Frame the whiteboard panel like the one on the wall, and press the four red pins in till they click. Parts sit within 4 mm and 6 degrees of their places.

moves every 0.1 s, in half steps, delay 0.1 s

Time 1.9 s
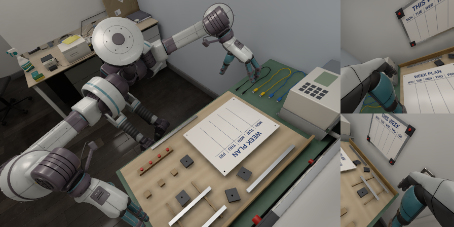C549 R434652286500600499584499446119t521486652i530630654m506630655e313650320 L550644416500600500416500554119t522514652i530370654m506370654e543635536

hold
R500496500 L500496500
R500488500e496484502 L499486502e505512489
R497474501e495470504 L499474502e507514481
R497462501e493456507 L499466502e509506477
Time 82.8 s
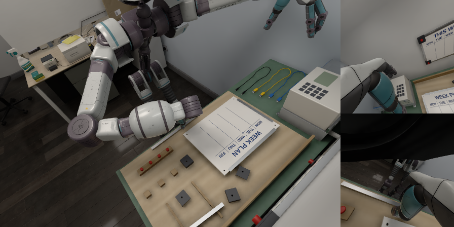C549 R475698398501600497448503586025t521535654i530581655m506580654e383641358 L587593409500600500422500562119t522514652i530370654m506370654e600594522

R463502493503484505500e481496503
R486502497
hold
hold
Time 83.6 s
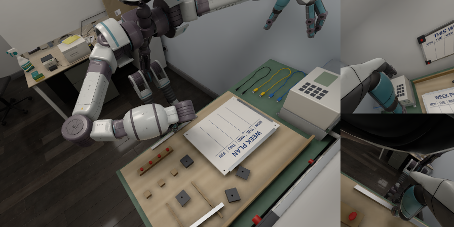C549 R466703397499600500438499578025t521535654i530581655m506580654e378642359 L587593409500600500422500562119t522514652i530370654m506370654e600594522

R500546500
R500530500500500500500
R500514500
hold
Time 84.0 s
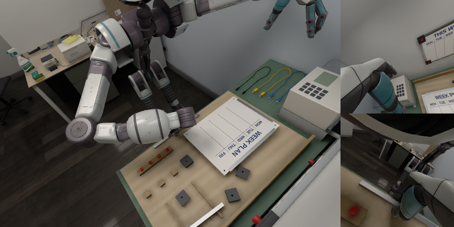C549 R466712397499600500438499578025t521535654i530581655m506580654e378647360 L587593409500600500422500562119t522514652i530370654m506370654e600594522

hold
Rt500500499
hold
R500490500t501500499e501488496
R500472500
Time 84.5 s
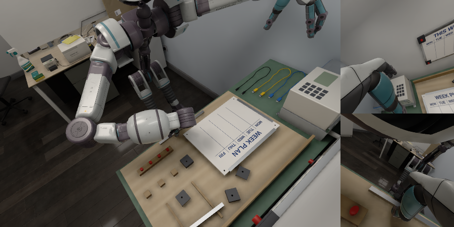C549 R466713397499600500438500578025t521535653i530581655m506580654e378647360 L587593409500600500422500562119t522514652i530370654m506370654e600594522

R500450500
R500440500t500500501
R500444500
R500458500
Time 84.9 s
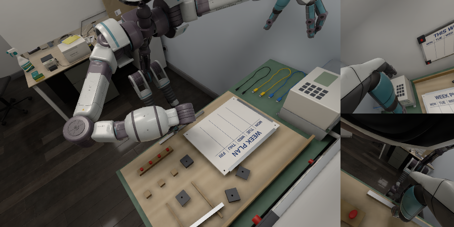C549 R466706397499600500438500578024t522536653i530581655m506580654e378643359 L587593409500600500422500562119t522514652i530370654m506370654e600594522

R500476500
hold
hold
hold
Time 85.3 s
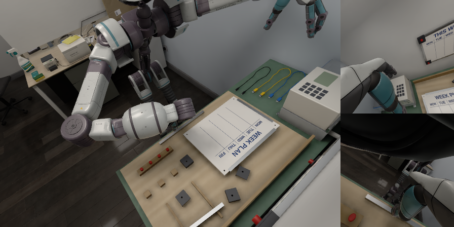C549 R466698397499600500438500578024t522535654i530581655m506580654e378640359 L587593409500600500422500562119t522514652i530370654m506370654e600594522

R522500514e525500497
R545500531e550502493
R556500537
R549502532
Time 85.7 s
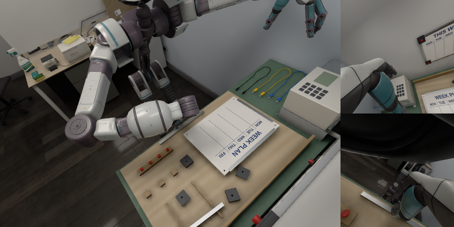C549 R472698401499600500438499578024t522535654i530581655m506580654e383641358 L587593409501600500422500562119t522514652i530370654m506370654e600594522

R529500520
hold
hold
hold
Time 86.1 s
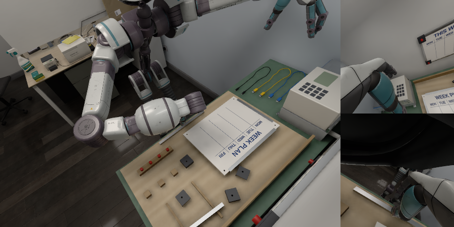C549 R477698404499600500438499578024t522535654i530581655m506580654e391642358 L587593409500600500422500562119t522514652i530370654m506370654e600594522

R500522500500500498500
R500546500
R500560500
R500556498
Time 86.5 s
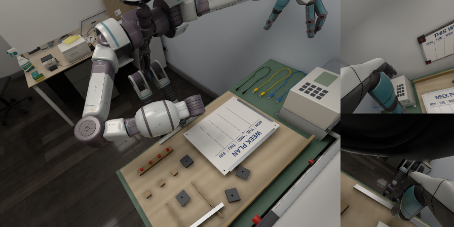C549 R477704404499600500438500578024t522535654i530581655m506580654e390645358 L587593410500600500422500562119t522514652i530370654m506370654e600594522

R498546500e499514504
R498530500
R500514500
hold
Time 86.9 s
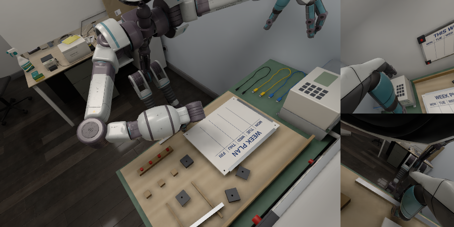C549 R477712404499600500438500578024t522535654i530581655m506580654e390648359 L587593409500600500422500562119t522514652i530370654m506370654e600594522

hold
hold
Rt499505500i500495500m500497500
Rt499506500i500494500m500495500
Ri500494499
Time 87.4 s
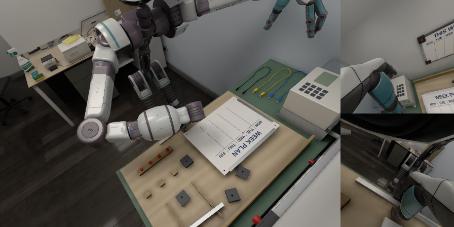C549 R477712404500600500438500578021t522537654i530578655m506579654e390649359 L587593409500600500422500562119t522514652i530370654m506370654e600594522

Rt500507499i500493499m500495500
Rt500507499i500494500m500495500
Rt500502499i500501500m500495500
Rt500503499i500499500m500500499
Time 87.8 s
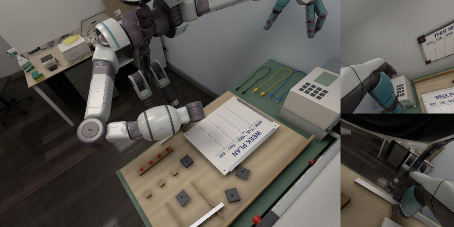C549 R477712404500600500438500578012t521541654i530573655m506573655e390649359 L587593409500600500422500562119t522514652i530370654m506370654e600594522

Rt501508498i500496498m500499499
Rt501514496i499491497m500497498
Rt502516495i499490496m500495498
hold
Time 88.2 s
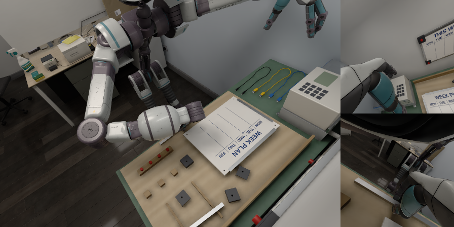C549 R477712404500600500438500578011t521542653i530572654m506574654e390649359 L587593409500600500422500562119t522514652i530370654m506370654e600594522

Ri500491497
hold
hold
R500484500
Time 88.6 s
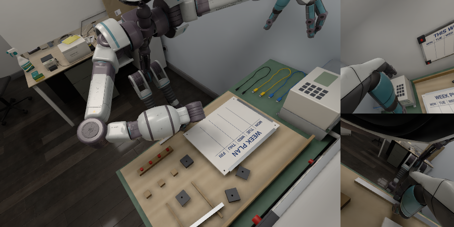C549 R477713404500600500438500578010t521542653i530573654m506573654e390649359 L587593409500600500422500562119t522514652i530370654m506370654e600594522

R500464500
R502434498
R502414500500504500500e498460489
R513414498500518500500e496460491
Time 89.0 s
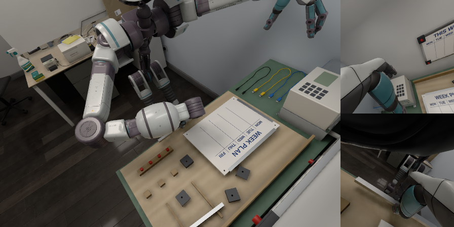C549 R477703404500600500438500578010t521542653i530573654m506573654e390646359 L587593409500600500422500562119t522514652i530370654m506370654e600594522

R523434494500534500500e491472494
R532466492502544500500e488488498
R534490490502548500500
R536500491500548500500
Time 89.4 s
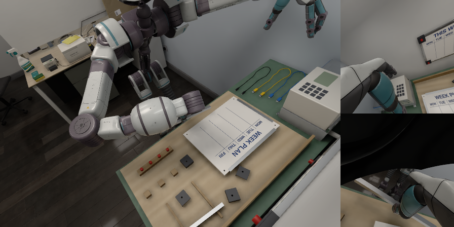C549 R482692403500600500459500591010t521542653i530573654m506573654e388640357 L587593410500600500422500562119t522514652i530370654m506370654e600594522

R536502493500550498500
R536500493500550498500
R534500494500550498500e475500503
R531502496500550498500e475498503
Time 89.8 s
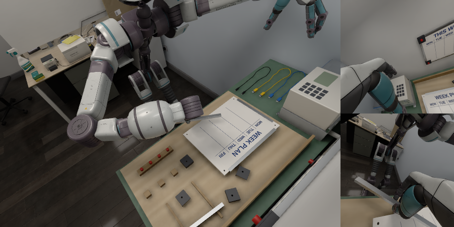C549 R489691402500600500494500600010t521542653i530573654m506573654e385641358 L587593409500600500422500562119t522514652i530370654m506370654e600594522

R531502498500550498500e473498503
R531502500500550498500
R531500500500550498500t501514496i500490497
R529500499498550498500
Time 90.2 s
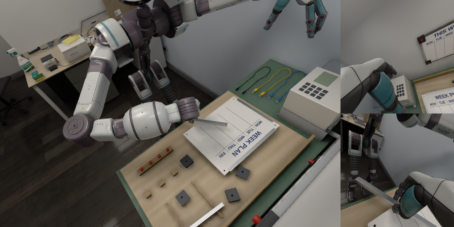C549 R496692402501600500530499596010t521542653i530573654m506573654e381640358 L587593409500600500422500562119t522514652i530370654m506370654e600594522

R528500503498548498500
R525500507498548498500
R523502508500550498500e477494504
R523502508500550498500e477492502
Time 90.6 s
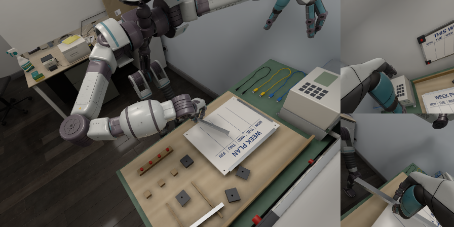C549 R502691402502600499561500579010t521542653i530572655m506573654e377641359 L587593409500600500422500562119t522514652i530370654m506370654e600594522

R522500510498550498500e484494501
R522500514498548498500e487498502
R520500514498548498500e491500502
R517500517500548498500
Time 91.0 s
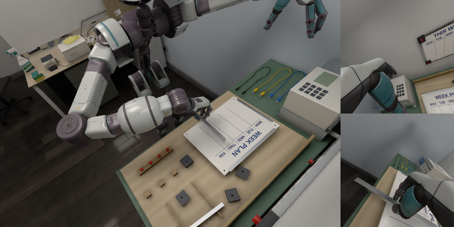C549 R506691405502600499585499553010t521542653i530572655m506573654e374639359 L587593409500600500422500563119t522514652i530370654m506370654e600594522

R514502521500550498500
R514502523498550498500
R514502523498548500500
R514500525498548500500
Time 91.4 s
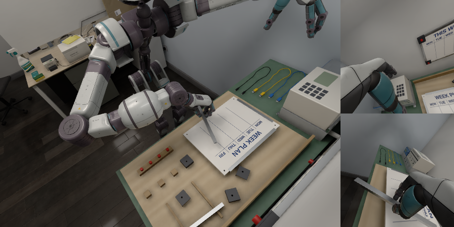C549 R510691408503600499598497519010t521542653i530572655m506573654e375641359 L587593409500600500422500562119t522514652i530370654m506370654e600593522

R513500527498548500500
R511502529498548500500
R509500530498550498500
R506500534498550498500e560536503
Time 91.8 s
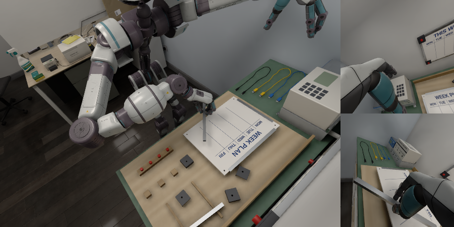C549 R512691413504600498599496483010t521542653i530572655m506573654e382648360 L587593409500600500422500562119t522514652i530370654m506370654e600593522

R506500534498548500500e572534506
R506500534498548502500e584538510
R507500536498550502500e593542516
R505502540498550502500e600544521
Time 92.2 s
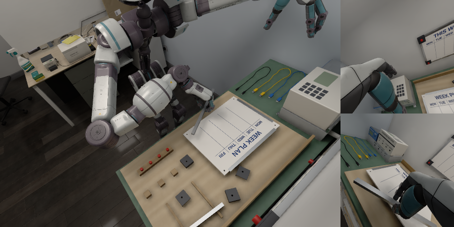C549 R513690420505600498586494450010t521542653i530572655m506573654e395656361 L587593409500600500422500562119t522514652i530370654m506370654e600594522

R504500542498548502500e605544526
R502502543498548502500e609532529
R502502543498548502500e616478512
R502498535498542502500e612408489
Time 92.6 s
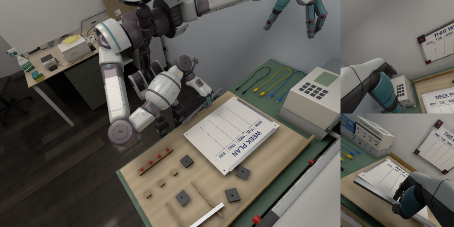C549 R514691428505600498563495422010t521542653i530572655m506573654e415664366 L587593409500600500422500562119t522514652i530370654m506370654e600594522

R501498527497532504500e602370479
R498500520499528504500e588372486
R499506518500526502500e580394499
R499534516500524502500e566430508
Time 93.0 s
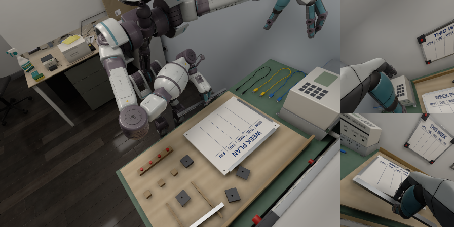C549 R514691434505600496543494410010t521542653i530572655m506573654e435643364 L587593409500600500422500562119t522514652i530370654m506370654e600594522

R499560514500518502500e554460514
R499564506500510502500e539470511
R500550502e525472507
R500526498e512480502
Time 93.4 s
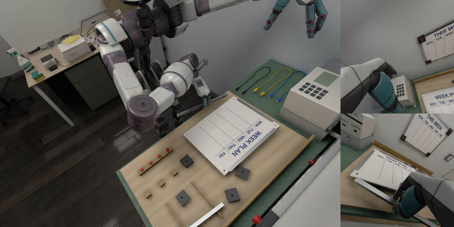C549 R514702437504600495534494406010t521542653i530572655m506573654e446632366 L587594409500600500422500562119t522514652i530370654m506370654e600594522

hold
hold
hold
hold
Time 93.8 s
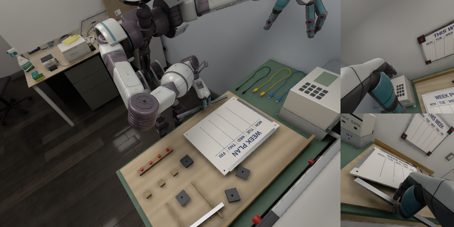C549 R515704437504600496534495406010t521542653i530572655m506573654e448630366 L587593409500600500422500562119t522514652i530370654m506370654e600594522

R500500498
R506504491500504502500e510478502
R512508482499506504500e516456501
R516504483e518452503
R510504488e510462500
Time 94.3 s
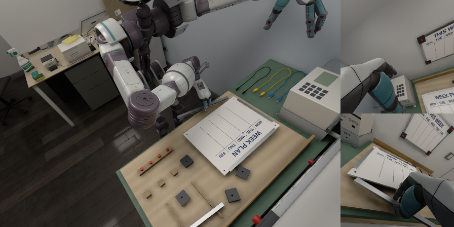C549 R516705435503600495532495406010t521542653i530572655m506573654e449626366 L587593409500600500422500562119t522514652i530370654m506370654e600594522

R506504491e508470501
R503506493e506476501
R505504493500502500500e504486501
R505502493e500496500
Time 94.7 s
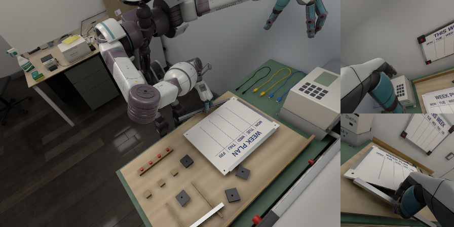C549 R517706433502600495532495405010t521542653i530572655m506573654e451619367 L587593409500600500422500562119t522514652i530370654m506370654e600594522

R505498493500504500500e500498500
R505496495500504500500
R503496496500504500500
hold
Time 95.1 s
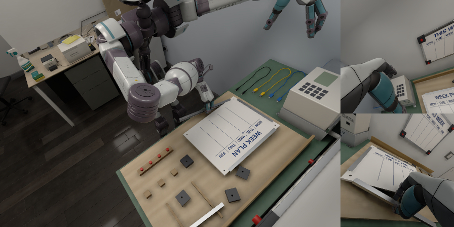C549 R518706432502600495530495405010t521542653i530572655m506574654e452618367 L587593409500600500422500562119t522514652i530370654m506370654e600594522

hold
hold
Rt501507498i499495498m500497499
Rt500499500i500499500m500499500
Ri500501500m500501500
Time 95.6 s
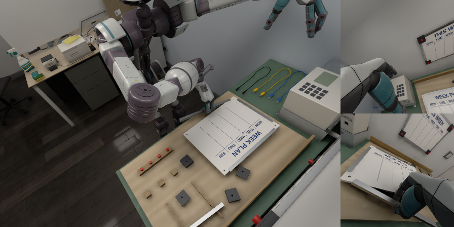C549 R518706431502600495529495404011t520541653i530572654m506574654e452618367 L587593409500600500422500562119t522514652i530370654m506370654e600594522

hold
Rt500500499i500501500m500502500
Rt500499500i500502500
Rt500495500i500505500m500505500
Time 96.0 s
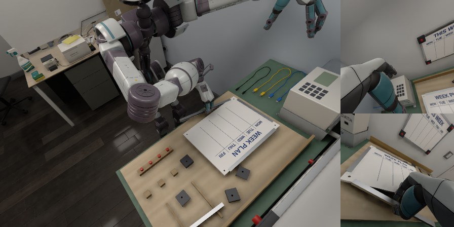C549 R518706431502600495529495404014t520540653i530573655m506576655e452618367 L587593409500600500422500562119t522514652i530370654m506370654e600594522

Rt500496500m500503500
Rt501498500i500504500
hold
hold
hold
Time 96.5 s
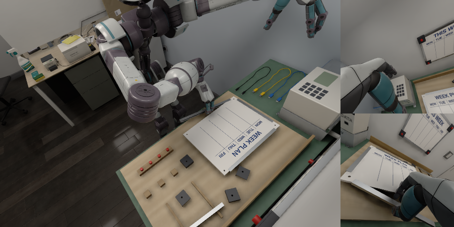C549 R519706431502600495529495404022t521536653i530579655m506579655e452618367 L587593409500600500422500562119t522514652i530370654m506370654e600594522

R500502502494498497500
R497502506481496492500
R494502511467492490500i499500500
R495502515458490486500e586492551
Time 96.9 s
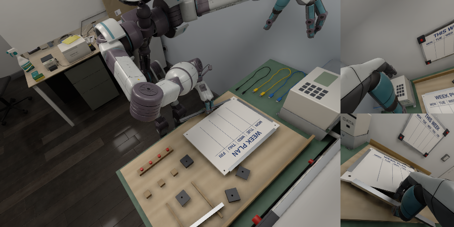C549 R518706432506599487530486406022t521537653i530579655m506579655e454619368 L587593409500600500422500562119t522514652i530370654m506370654e600594522

R495502515456492486500e612452572
R498500512462496487500e631412602
R499498506466498487500e631398623
R500500498475498493500e590430594
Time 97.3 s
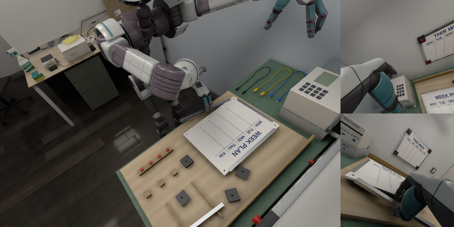C549 R518706434518591461532458415022t521537653i529579655m506579655e475610383 L587593409500600500422500562119t522514652i530370654m506370654e600594522

R504498489484494497500
R505500483494490499500e496492497
R506500481498488500500e481500480
R506500481500488500500e476498475
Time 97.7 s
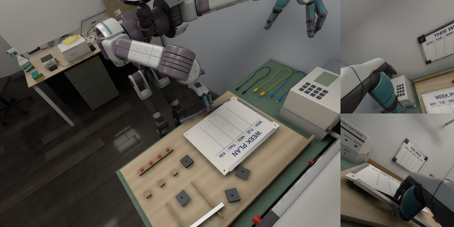C549 R519706432523586454535448422022t521536653i529579655m506579655e486601394 L587593410500600500422500562119t522514652i530370654m506370654e600594522

R507500483502486502500e475494479
R509500485500486502500e476490475
R507500485500486500500e476494477
R507500483500486498500e474492475
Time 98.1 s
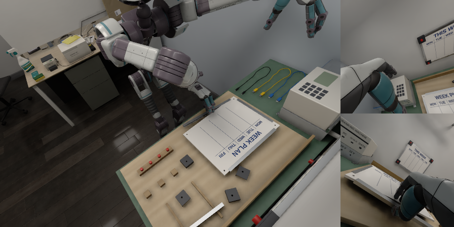C549 R521706428526586456543449426022t521536653i529579655m506579655e481600389 L587593410500600500422500562119t522514652i530370654m506370654e600594522

R508500481500488498500t501501500e473490472
R507500483502488500500e470498476
R507500485502488500500e470496476
R507500487500488500500e472498476
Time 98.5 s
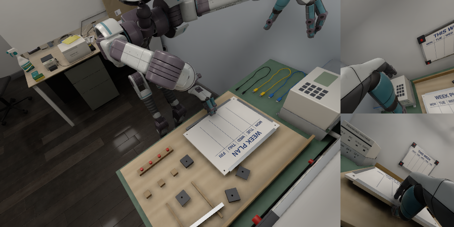C549 R522706425530586459549449429021t522537653i529579655m506579655e476599384 L587593409500600500422500563119t522514652i530370654m506370654e600594522

R506500489500490500500e474504479
R503500493e482508486
hold
Rt499500500
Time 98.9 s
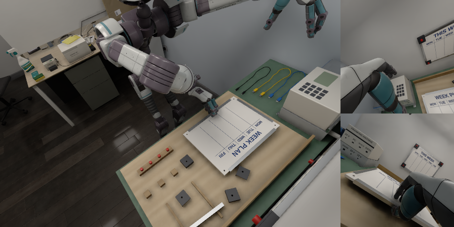C549 R523706423532586460553449432022t522537653i529579655m506579655e471599380 L587593409500600500422500562119t522514652i530370654m506370654e600594522

hold
Rt499500500i500501500m500501500
R495486505504500503500t499496500i500504500m500504500e480502486
R486468512511500506500t499492500i500508500m500508500e450498464
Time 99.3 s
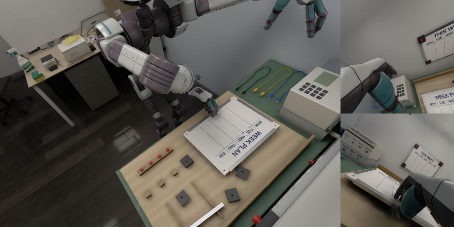C549 R523706423532586460553449432023t521536653i529579655m506579655e471599380 L587593410500600500422500562119t522514652i530370654m506370654e600594522

R479448494522502514500t500489500i500510500m500510500e410462446
R476438463531502520500t500489500i500511500m500511500e375416442
R468448433527500519500t501489500i500511500m500511500
R457476415520498514500e354438452
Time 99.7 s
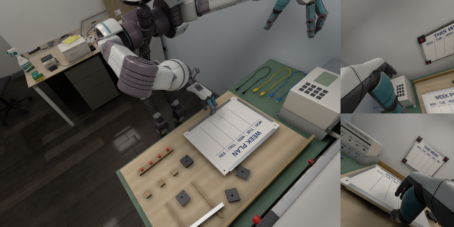C549 R519696419521594473557466425046t521524653i530591655m505591655e454591371 L587593409500600500422500563119t522514652i530370654m506370654e600594522

R449498403513500509500e360460457
R450502399511500506500e362466468
R450502401511500506500e362474476
R450500401509500506500e370476486
